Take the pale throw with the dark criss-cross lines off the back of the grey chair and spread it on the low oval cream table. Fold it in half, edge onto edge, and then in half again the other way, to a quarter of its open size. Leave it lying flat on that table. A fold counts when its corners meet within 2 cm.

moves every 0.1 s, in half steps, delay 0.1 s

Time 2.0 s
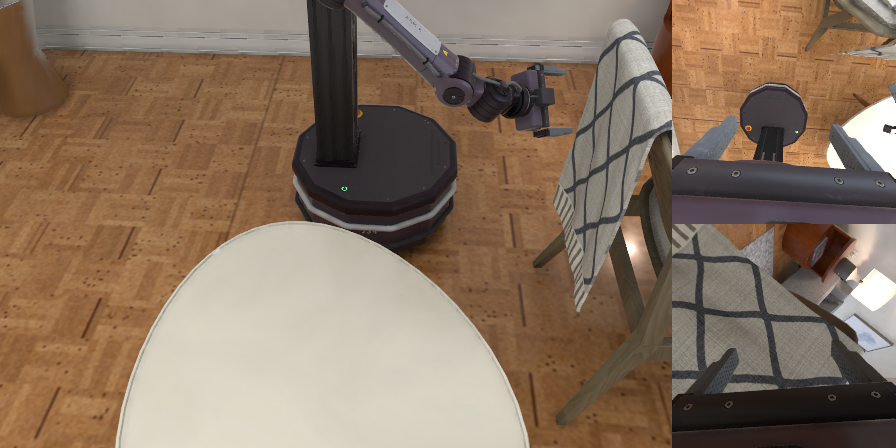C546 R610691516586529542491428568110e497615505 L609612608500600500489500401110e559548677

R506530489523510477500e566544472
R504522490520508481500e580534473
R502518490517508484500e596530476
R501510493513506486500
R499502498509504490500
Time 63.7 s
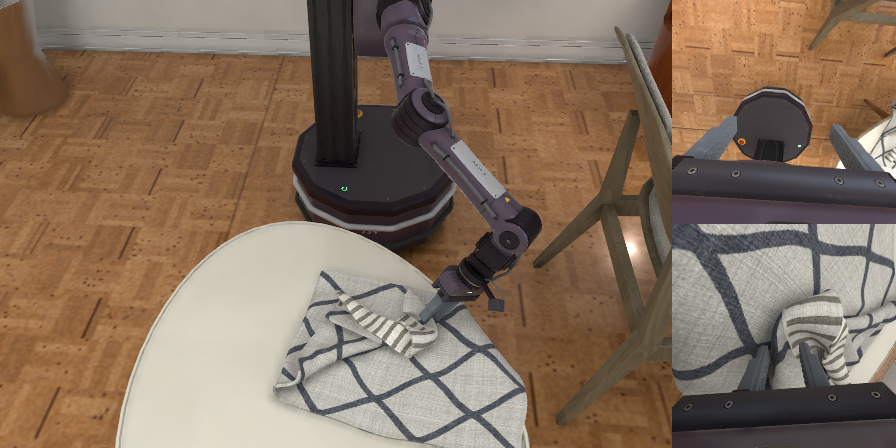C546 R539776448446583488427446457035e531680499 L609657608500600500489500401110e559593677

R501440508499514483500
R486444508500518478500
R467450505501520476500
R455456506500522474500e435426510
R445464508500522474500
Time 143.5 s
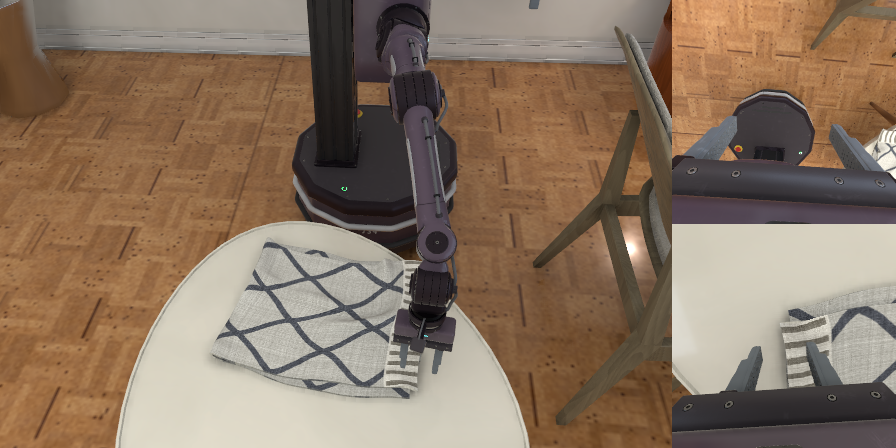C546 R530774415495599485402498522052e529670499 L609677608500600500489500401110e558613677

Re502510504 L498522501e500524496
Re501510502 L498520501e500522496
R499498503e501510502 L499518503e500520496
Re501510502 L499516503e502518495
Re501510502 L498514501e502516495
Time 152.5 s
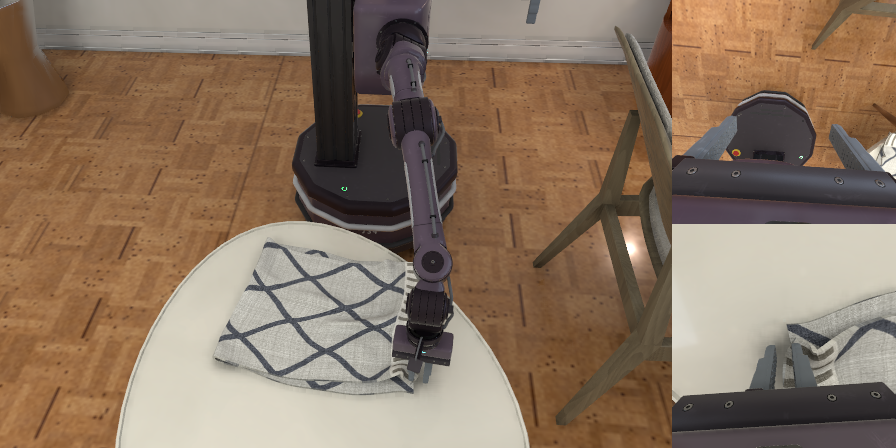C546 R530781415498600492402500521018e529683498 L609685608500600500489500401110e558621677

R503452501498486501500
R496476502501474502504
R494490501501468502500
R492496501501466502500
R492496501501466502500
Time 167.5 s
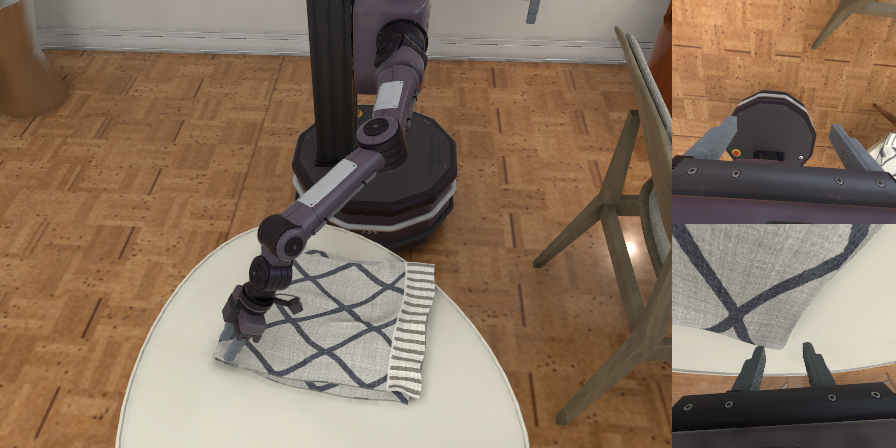C546 R431774428450584479528493404043e514698499 L609685608500600500489500401110e558621677

R501536502
R500538500
R502530499
R501514502
hold
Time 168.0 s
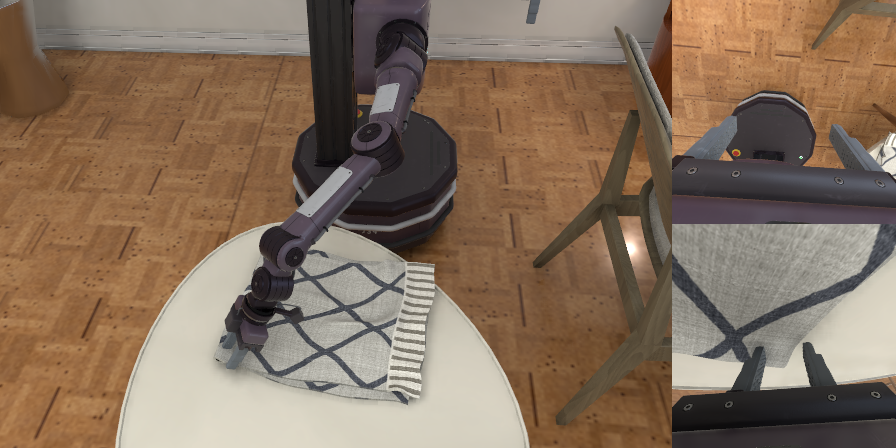C546 R431782428449584479528493404044e512701500 L609685608500600500489500401110e558621677

hold
R501504502499500498493
hold
hold
hold
hold
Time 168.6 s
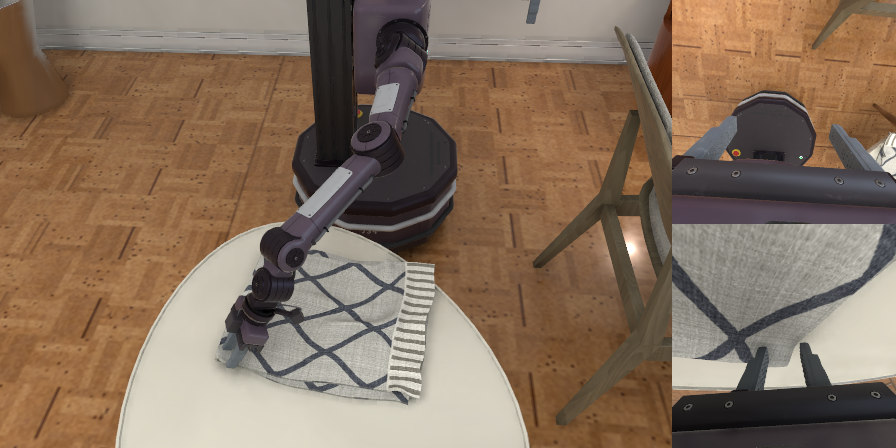C546 R431782428449584479528493404037e512701500 L609685608500600500489500401110e558622676

R503502501
R503502501499500498492
R501502502
R500502504499500498492
R501502506
R501500506498500501493
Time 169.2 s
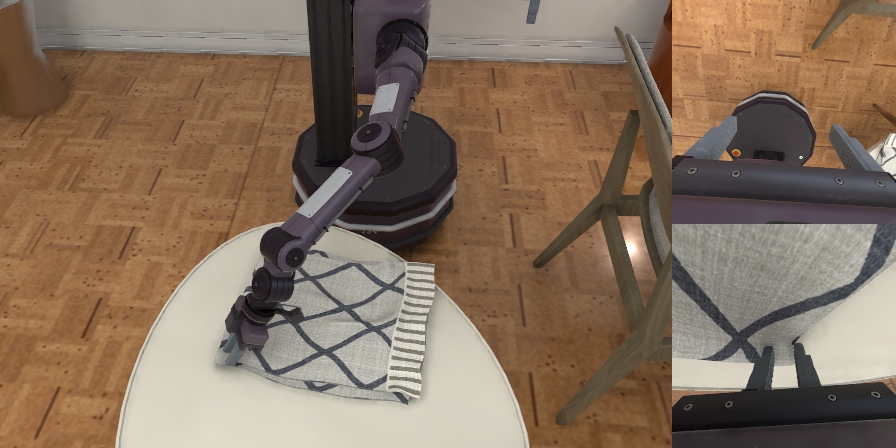C546 R431782429450584479528493404021e513701500 L609685608500600500489500401110e558622676

R499502507
R501502506499500498493
R499500507501500497493
R499498507499500498495
R498498510
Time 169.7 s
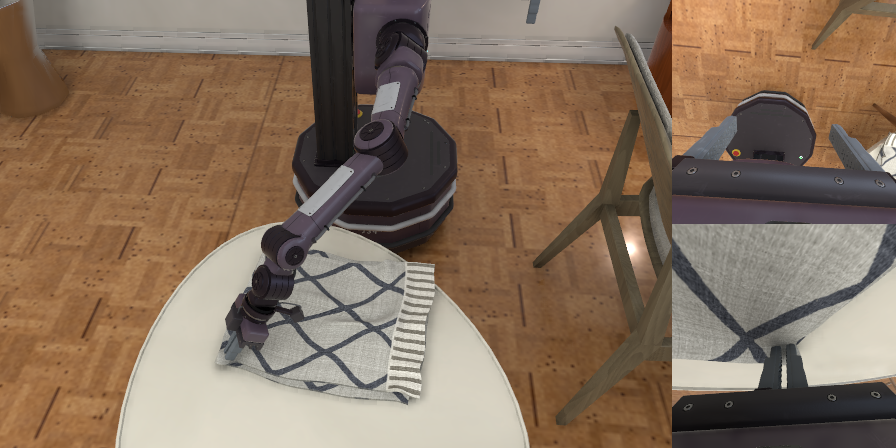C546 R431782430450584479528493404000e514700499 L609685608500600500489500401110e558622676

R499498507500500500500
R499498507
R499496507
hold
hold
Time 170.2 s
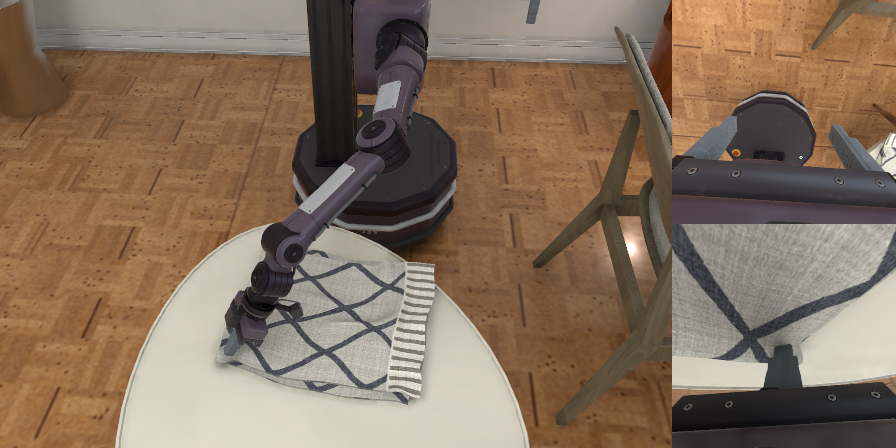C546 R431782432450584479528493404000e515698499 L609685608500600500489500401110e558622676

hold
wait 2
R493500505
R488500507
R485498506
R485498506
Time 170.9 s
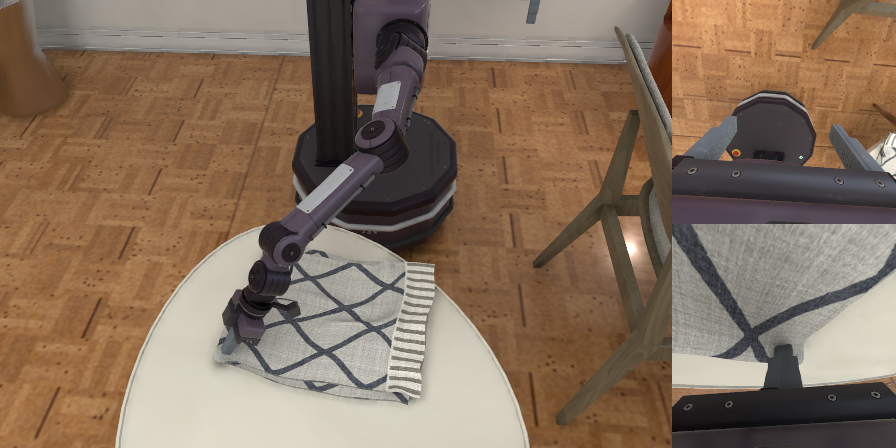C546 R429782432449584479528493404000e514700499 L609685608500600500489500401110e558621677

R485500506
R485500506
R491498504
hold
hold
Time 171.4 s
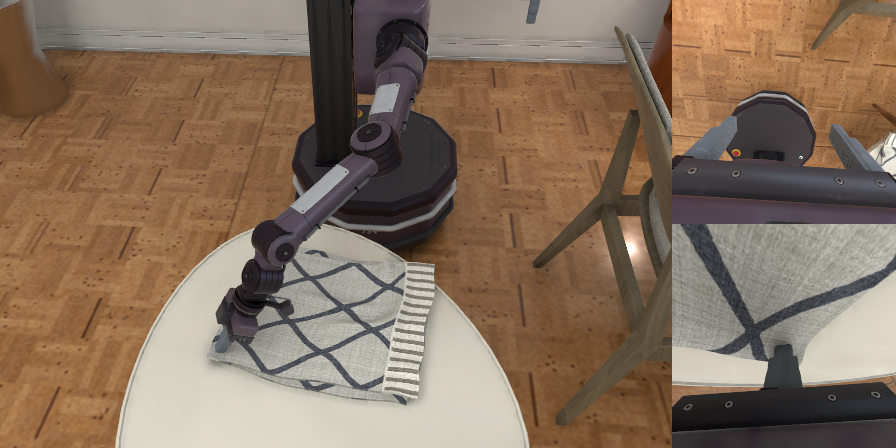C546 R426782433450584479528493404000e512701500 L609685608500600500489500401110e558621677

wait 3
R499500503
hold
hold
R493500503
R487500505
R485498506
R487498505
R488500507
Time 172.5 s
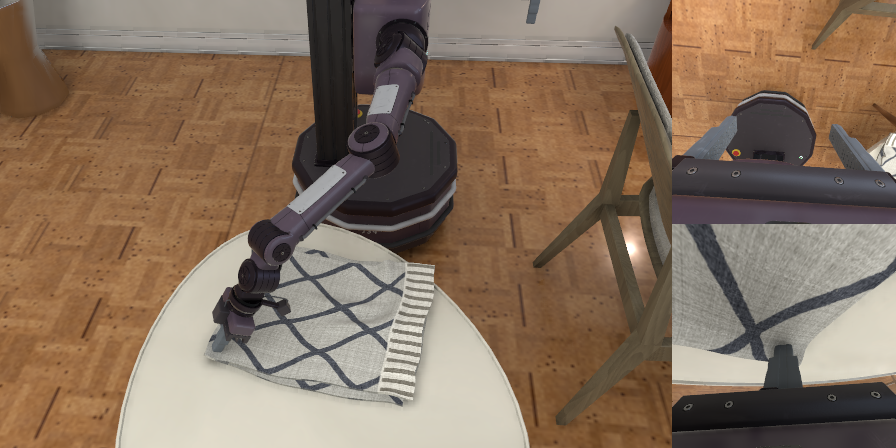C546 R423782434450584479528493404000e509703501 L609685608500600500489500401110e558622677

R488498507
R491498504
hold
hold
hold
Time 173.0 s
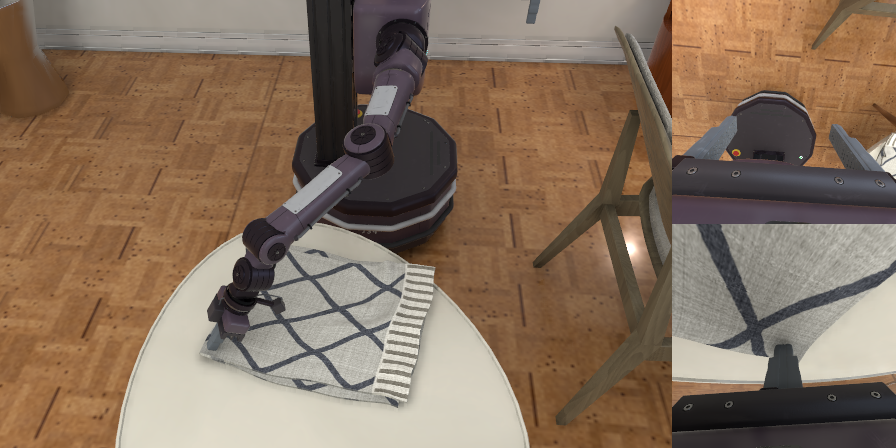C546 R421782435450584479528493404000e508704501 L609685608500600500489500401110e558622677

R505468507
R511440515499502498510
R524442536501506493500
R537462562505514485522
R549476579507518480500
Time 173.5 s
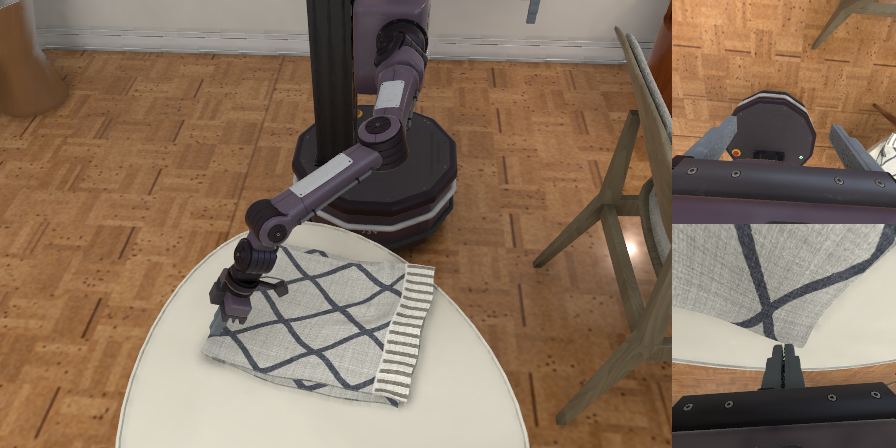C546 R426771443453587482522492403016e518694498 L609685608500600500489500401110e558621677

R555484588508520477519
R556488591508520477500
R552488591508520477510
R546492593507520475500
R539496597507522475500
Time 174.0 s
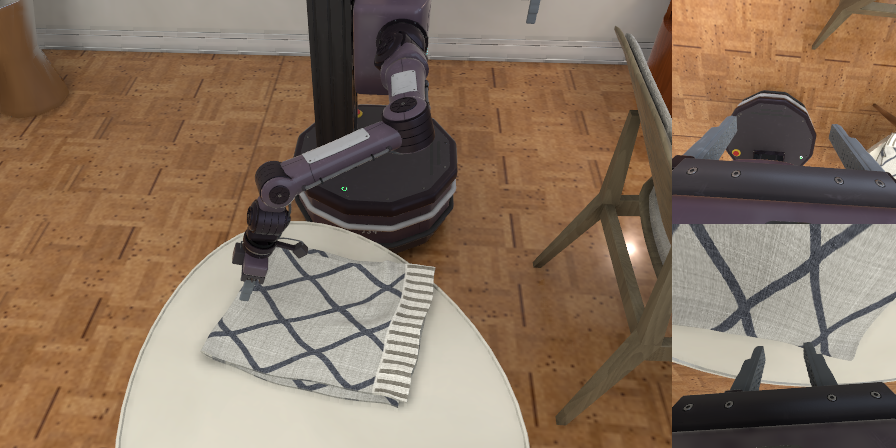C546 R441767468471596495503496400045e528684498 L609685608500600500489500401110e558621676

R533502599508522477500
R525506600508520477500
R519510601508518477500
R514514599508518477500
R508510570506514484500
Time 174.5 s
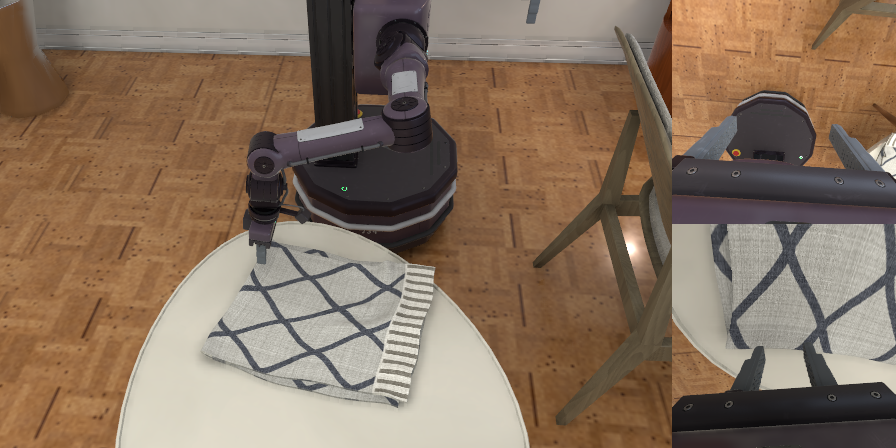C546 R448769495492600505484503401045e525687498 L609685608500600500489500401110e558622676

R505506542503508492500
R503504527501506493500
R500504526501506493500
R501504528502504495500
R503502527502504495500
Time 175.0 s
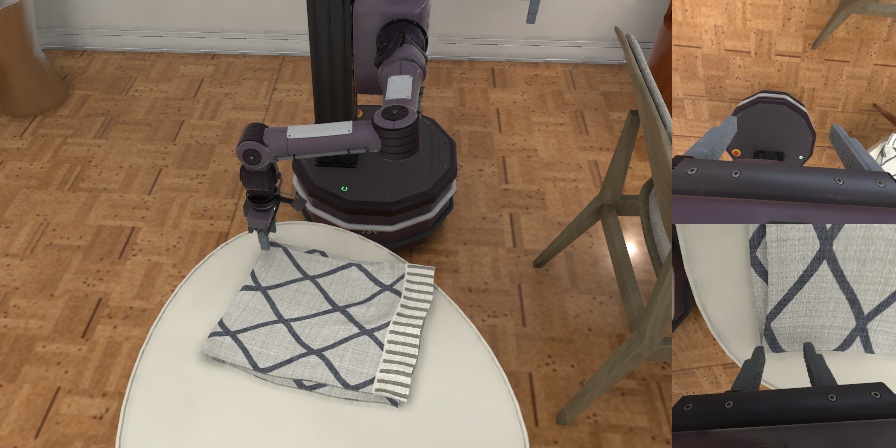C546 R449771504498600507478506403045e521690498 L609685608500600500489500401110e558622676

R503502527502504495500e487500501 Le500500500
R501504523502504495500e488494503
R502504514e493494503
hold
hold
